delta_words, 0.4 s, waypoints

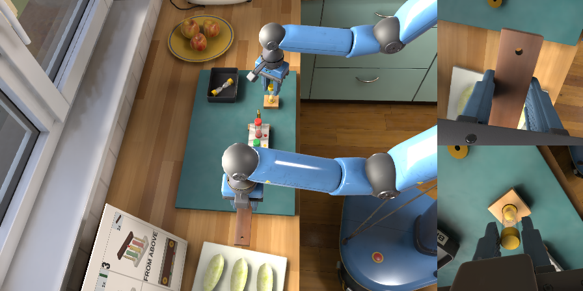R 68 971 809, 0 100 0, 82 0 -57, 29. L -32 903 377, 0 100 0, 99 0 -11, 37. Camera 1066, -9 85 52, 99 11 0

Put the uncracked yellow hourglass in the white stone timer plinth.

R right 0 tipaway 0 close 6 L right 0 close 5
